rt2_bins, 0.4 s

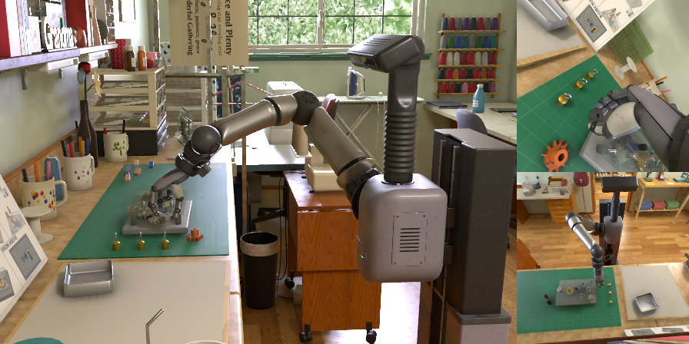R 560 -142 67, 0 0 -100, 100 -1 0, 20, tips 13 21 104, 20 55 105, 5 53 105, -8 34 49. Base. Camera 428 1219 496, -6 -97 -23, -100 6 0

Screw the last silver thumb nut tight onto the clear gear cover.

0 113 87 140 128 128 128 238 128 130 127 128 127 127 128 128 128 128 129 128 128 128 128
